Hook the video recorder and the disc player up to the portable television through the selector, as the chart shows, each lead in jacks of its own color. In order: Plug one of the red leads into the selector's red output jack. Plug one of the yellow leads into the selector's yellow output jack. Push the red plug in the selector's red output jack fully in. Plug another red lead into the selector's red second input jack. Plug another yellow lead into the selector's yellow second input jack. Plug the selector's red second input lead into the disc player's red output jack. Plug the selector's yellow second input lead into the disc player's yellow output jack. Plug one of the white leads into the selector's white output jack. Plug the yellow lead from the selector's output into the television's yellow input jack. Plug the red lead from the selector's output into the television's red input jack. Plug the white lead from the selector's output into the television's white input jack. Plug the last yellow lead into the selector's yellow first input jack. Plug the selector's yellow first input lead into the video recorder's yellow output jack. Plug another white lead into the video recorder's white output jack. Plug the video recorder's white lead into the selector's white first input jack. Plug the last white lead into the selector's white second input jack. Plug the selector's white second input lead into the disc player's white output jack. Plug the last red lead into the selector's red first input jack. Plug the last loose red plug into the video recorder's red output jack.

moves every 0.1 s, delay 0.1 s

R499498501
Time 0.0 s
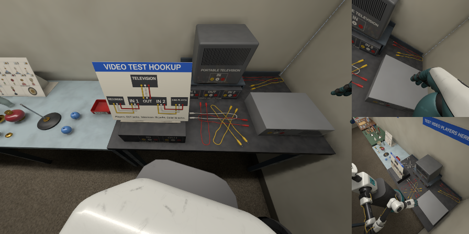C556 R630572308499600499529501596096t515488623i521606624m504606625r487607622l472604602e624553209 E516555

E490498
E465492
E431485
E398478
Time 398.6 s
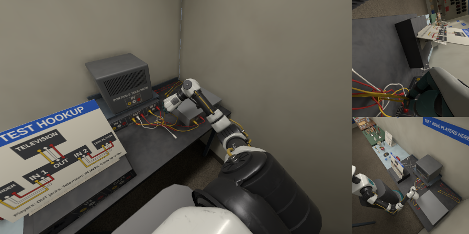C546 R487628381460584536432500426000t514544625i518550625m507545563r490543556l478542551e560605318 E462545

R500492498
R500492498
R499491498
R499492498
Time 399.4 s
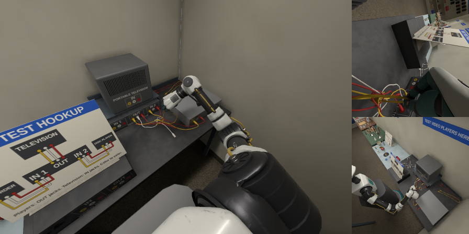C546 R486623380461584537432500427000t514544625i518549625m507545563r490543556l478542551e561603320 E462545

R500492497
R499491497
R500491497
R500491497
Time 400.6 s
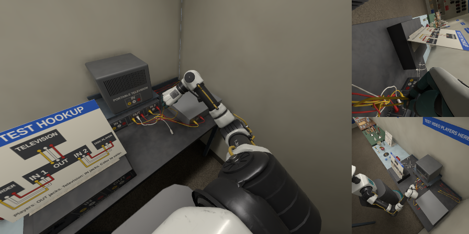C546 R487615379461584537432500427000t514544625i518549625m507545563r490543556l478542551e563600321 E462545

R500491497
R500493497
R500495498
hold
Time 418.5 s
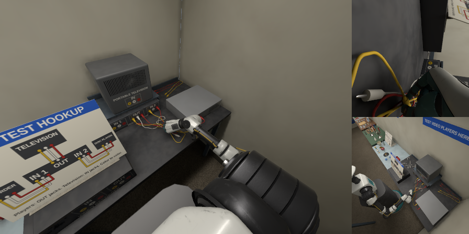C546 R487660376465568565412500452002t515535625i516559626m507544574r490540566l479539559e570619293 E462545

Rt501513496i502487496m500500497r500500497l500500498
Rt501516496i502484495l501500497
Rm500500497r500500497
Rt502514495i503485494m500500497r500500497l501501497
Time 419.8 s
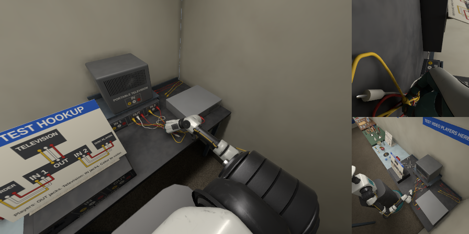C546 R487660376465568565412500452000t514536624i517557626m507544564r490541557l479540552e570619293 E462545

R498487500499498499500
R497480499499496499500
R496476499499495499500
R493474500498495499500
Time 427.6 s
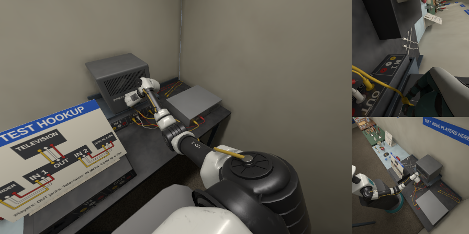C546 R429627395459576551423501437000t515536624i517557626m507545563r490542556l479541551e501602319 E462545

R498498500t502517494i502483493r499501500
R498497501t503519493i503481492
R497497502t502520493i503480492
R497497502i502481492
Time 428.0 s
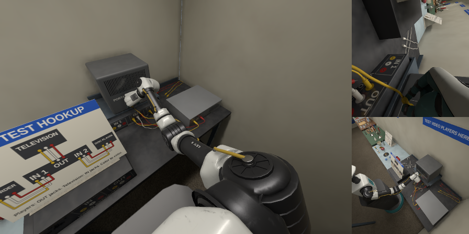C546 R429627396459576551423501437000t516536625i518557626m507545563r490543556l478541551e500602319 E462545

R497497502
R497497502
R497498503
R497498503
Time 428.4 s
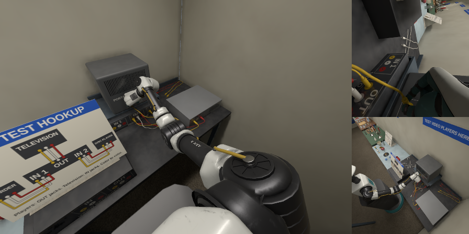C546 R428627396459576550423501437000t515536625i516557626m507545563r490543556l478541551e500600320 E462545

R497498503
R496498503
hold
R497498503
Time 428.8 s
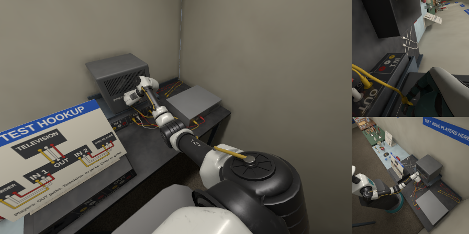C546 R427627397459576550423501437000t516536625i516557626m507545563r490543556l478541551e499599321 E462545

hold
hold
hold
R500498500t500520493
R500498499
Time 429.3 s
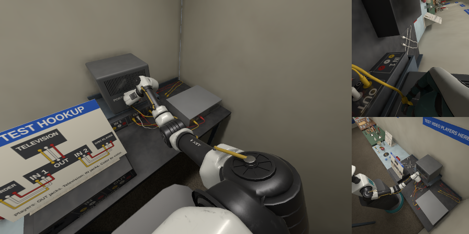C546 R427627397459576550423501437000t516536625i516557626m507545563r490543556l478541551e499599321 E462545

R501499498
R502499497
R502498497
R502498496t501518494i503483494r500500499
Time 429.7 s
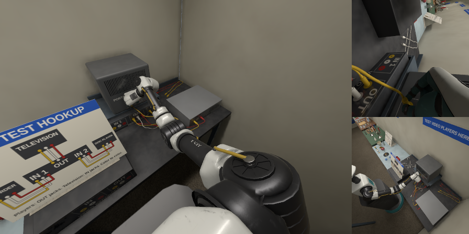C546 R428627397459576551423501437000t514536625i516557626m507545563r490543556l478541551e500600320 E462545

Rt500512496i502489496m500500499l500501500
Rt500511496
Rt501513496i502487496
Rt502515495i503485495
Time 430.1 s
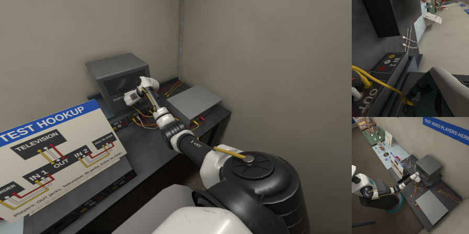C546 R428627396459576551423501437000t513536625i516557626m507545562r490543556l478542551e500601319 E462545

Rt502517495i503483494
Rt501508498i501491497
Rt500499500i499500500
Rt500497500i499502500
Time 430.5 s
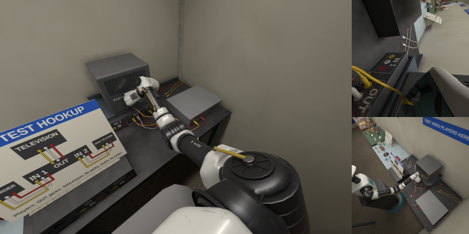C546 R428626396459576551423501437000t513536625i516558626m507545562r490543556l478542551e500601319 E462545

Rt500496500i499504500
Rt501492500i499508499m500500502r500499502l500499501
Rt502495500m500500504r501497503l501498505
Ri500503499m499499508r500498506l500499503
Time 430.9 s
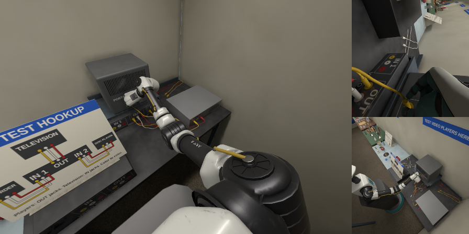C546 R428627396459576551423501437012t514529625i515565626m507545564r490541558l478541553e500601320 E462545

Rm499499505r500499504l501499505
Rl500500503
Rm500499504r500500502l500500502
Rr500500502l500500502
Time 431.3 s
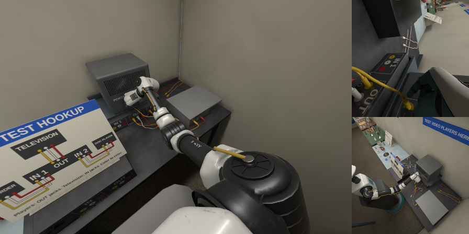C546 R428627396459576551423501437012t514528625i515565625m506544569r490540562l478540557e500601320 E462545

Rr500500502
Rm500501502r500500502
R501497498r500500502l500499501
R504491494r500500502
R509484491l501499501
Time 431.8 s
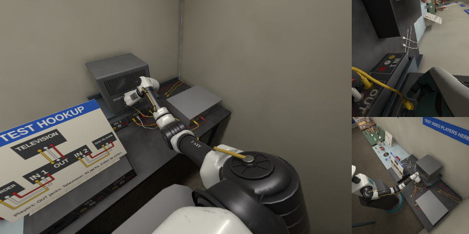C546 R429626396459576551423501437011t514528625i515565625m506543574r490540565l478540559e500601320 E462545

R518478488
R526478488
R536485490499498500500
R544493494498497499500
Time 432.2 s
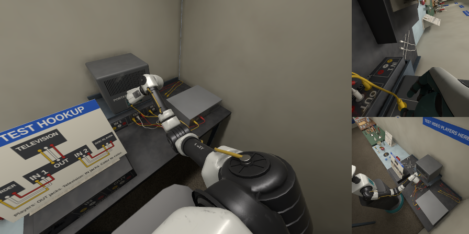C546 R437619392459576551423501437011t514528625i515565625m506543574r490540566l479539560e505605319 E462545

R547498496498496499500
R547500496498496498500
R546502493498496498500
R545505490497496498500
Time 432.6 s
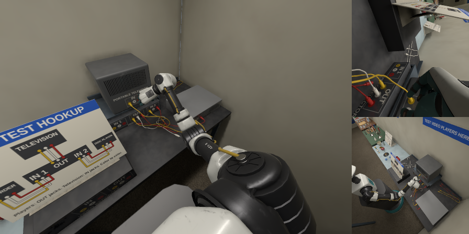C546 R455619390458578547426501433011t514528625i515565625m506543574r490540566l479539560e522609321 E462545

R544509486497496498500
R542512484497495497500
R541516481497494497500
R538518479497494497500
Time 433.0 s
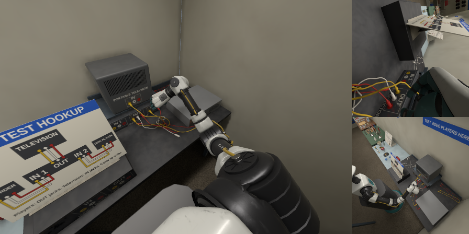C546 R472623385458581542430501429011t514528625i515565625m506543574r490540566l479539560e542609320 E462545

R535521478497494497500
R532522477498494497500
R529521478498495497500
R525517480498496498500
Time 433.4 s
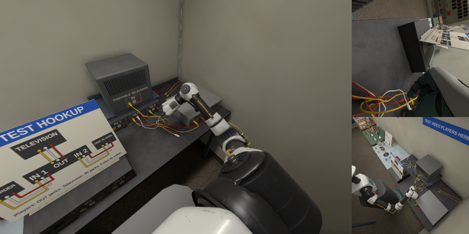C546 R486632376458584536436501423011t514528625i515565625m506543574r490540566l479539560e560607316 E462545

R519512485498497498500
R514508489498497499500
R507504494
hold
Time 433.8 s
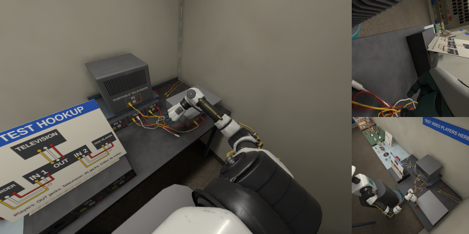C546 R493637371458585532439500421011t514528625i515565625m506543574r490540566l479539560e570604313 E462545

hold
hold
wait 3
R499499500
hold
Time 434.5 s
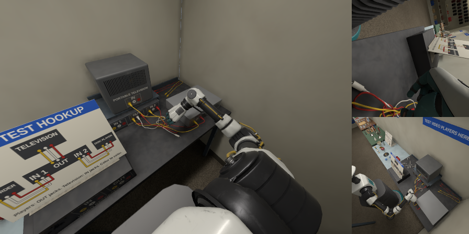C546 R494638371458585531439500420011t514528625i515565625m506543574r490540566l479539560e571604313 E462545

hold
hold
R500502498501499500500t501502499
R501507497501498500500t501507498i500496499r500500499l500500499
R501512497501497500500t500502500i500498500r500501500
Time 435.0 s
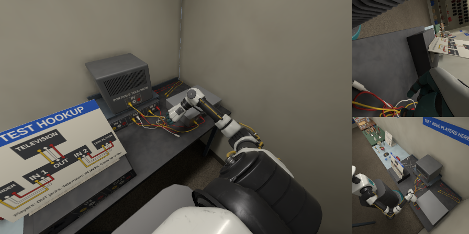C546 R493639371458585532440500420010t515530624i515565625m506543574r490540566l479539560e571604313 E462545

R501515497501496500500t501505499i501495499r500500499
R502518497501496501500t501510497i502490497m500500497r500500497l500500498
R502520497501495501500t500498501i500501501m500500501r500500501l500500501
R502521497501495501500m500500501l500500501
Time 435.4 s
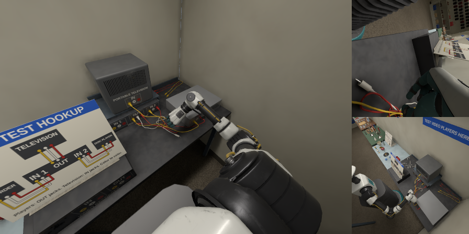C546 R494645370456585531444501417000t516536623i517559624m506544573r490540565l479539559e569607311 E462545

R501521498501495501500t499493502r500500502
R501521499
R500520499501498500500i499500500
R499518499
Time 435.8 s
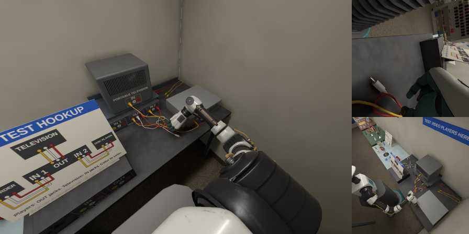C546 R495654369453583529449501414008t515531625i516563626m506544574r490540566l479539560e566611310 E462545

R499514499
R499510499
R499507499
R499504499
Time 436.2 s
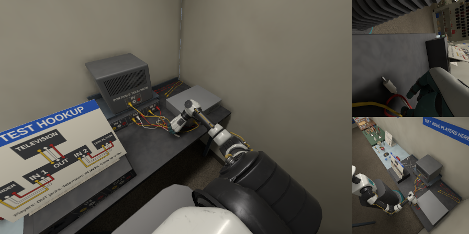C546 R495660369453583529450501414008t515531625i515563626m506544574r490540566l479539560e562613308 E462545

hold
hold
R500498499
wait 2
R500499499t500506500i501494500
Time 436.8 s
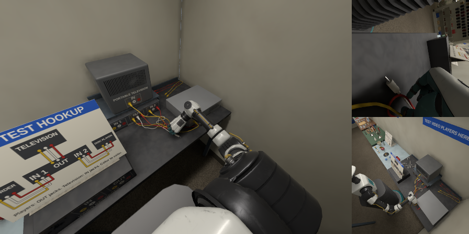C546 R495662369453583529450501414008t515531625i515563626m506544574r490540566l479539560e562614308 E462545

R500500499
Rt500506500i501493500
R499499499t500505500i501493500
Rt500505500i501493500
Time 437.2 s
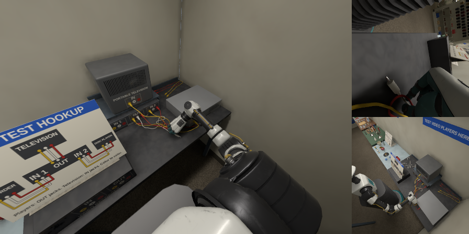C546 R495662369453583529450501414000t515537625i516556626m506544574r490540566l479539560e562614308 E462545

Rt500505500i501493499
Rt500506500i501494498
Rt500506499
Rt500507499
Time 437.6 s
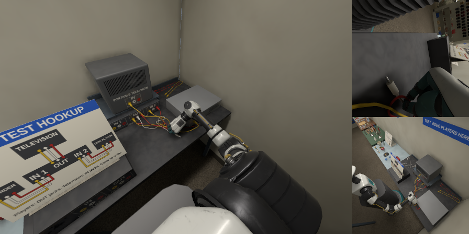C546 R494662370453583529450501414000t515541625i517552626m506544574r490540566l479539560e562614308 E462545

Rt501507497i501493498r500500499
Rt501514494i502486495m500500497r500500497l500500498
Rt502519492i503481492l501500497
R500498499t502519492m500500497r500500497
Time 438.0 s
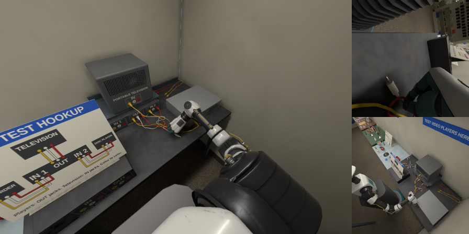C546 R494662370453583529450501414000t515542625i517550625m506544572r490540564l479539558e561614308 E462545

R500496498m500500497r500500497l501501497
R500493498m500500497r500500497
R501489497m500500497r500500497l500500498
R501485496499500500500m500500497r500500497l500500498
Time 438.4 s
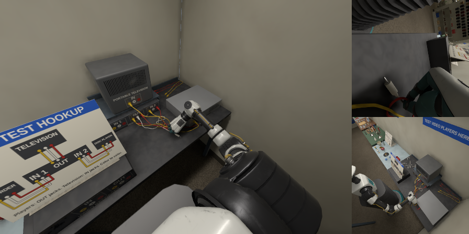C546 R495661369453583529450501414000t515543625i517550625m506544568r490540561l479540555e562614308 E462545

R501483496499501500500m500500497l500500498
R501483496m500500497r500501498l500501498
R501487497m500500497r500501498
R500491497500500501500m500501498l500501499
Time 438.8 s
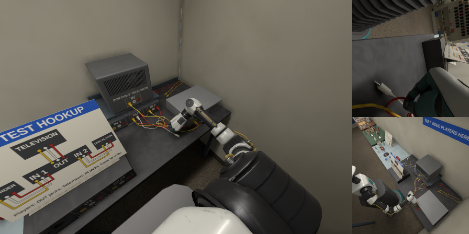C546 R495655368453584529449501414000t515543624i517550625m506544565r490541558l479540552e566611309 E462545

R499494498r499501499l500501499
hold
Rr500501499
Rr500502499
hold
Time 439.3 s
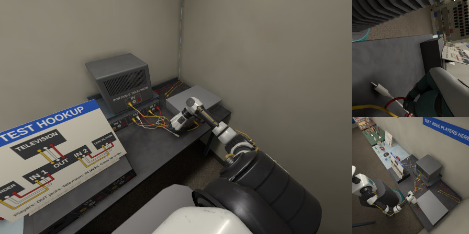C546 R495654368453583528449500414000t515543624i517550625m506545563r490542556l478541551e568610309 E462545

R500498499
R500496497
R500494496
R500494495
R500494495
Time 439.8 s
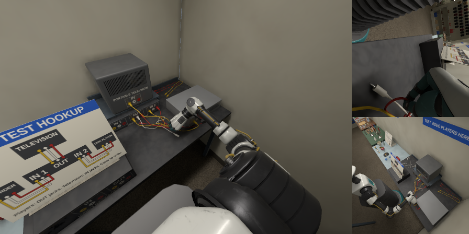C546 R495653367453583529449500414000t515543624i517550625m506545563r490543556l478542551e569609309 E462545

R500493494
R501493495500501500500
R501493495
R500493495
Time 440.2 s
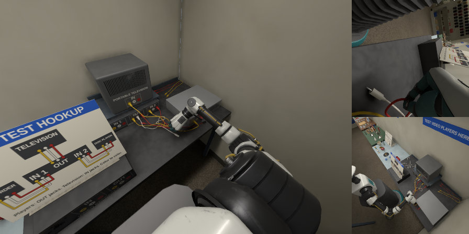C546 R496651365453583529448500415000t515543624i517550625m506545563r490543556l478542551e571608308 E462545

R500493494
R500494494
R501494494
R501494494
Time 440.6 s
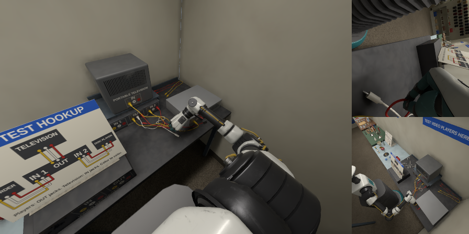C546 R496649364453583529448500415000t515543624i517550625m506545563r490543556l478542551e574606308 E462545

R501494494
R500495494
R500495494
R500496493
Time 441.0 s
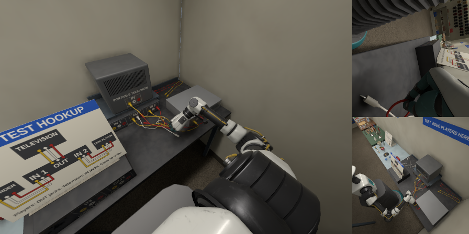C546 R496647362453583529448500415000t515543624i517550625m506545563r490543556l478542551e577604308 E462545

R500496493
R500496494500501500500
R500496494
R500496493
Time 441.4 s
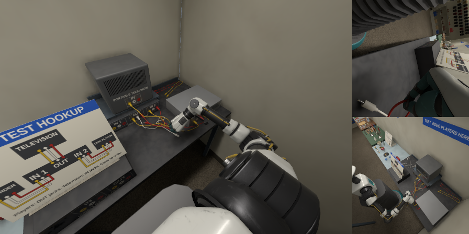C546 R496646360453583529447500415000t515543624i517550625m506545563r490543556l478542551e580602308 E462545

R500496493
R501496493
R500497493
R500497493
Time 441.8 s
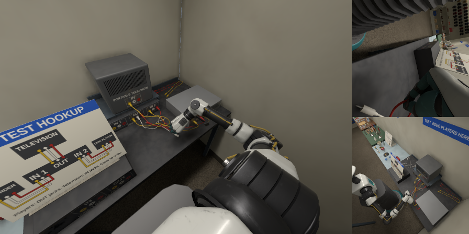C546 R497645357453583529447500415000t515543624i517550625m506545563r490543556l478542551e582599307 E462545

R500497493
R500497493
R500497493
R500497493
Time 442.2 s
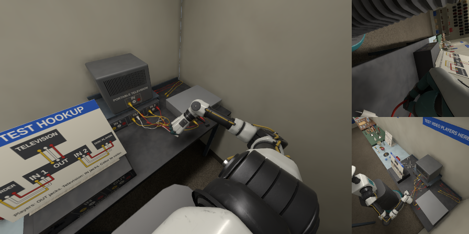C546 R497645355453583529447500415000t515543624i517550625m506545563r490543556l478542551e585597307 E462545

R501497493
R500497493
R500497493
R500497493500501500500
